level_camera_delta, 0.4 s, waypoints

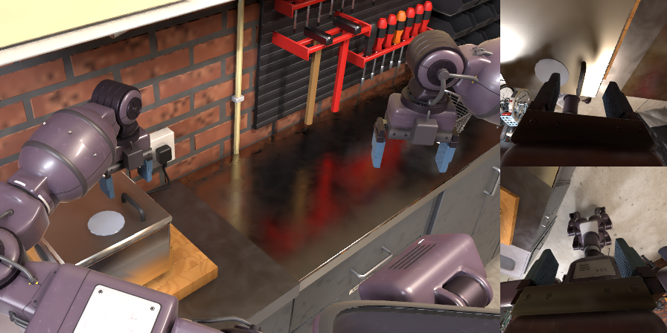R 280 533 739, 0 100 0, 100 0 -6, 94. L -210 692 854, 0 100 0, 75 0 66, 72. Camera 1848, 3 60 80, 100 -4 0

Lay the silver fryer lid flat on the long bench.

R500499499 L497544503500501500466
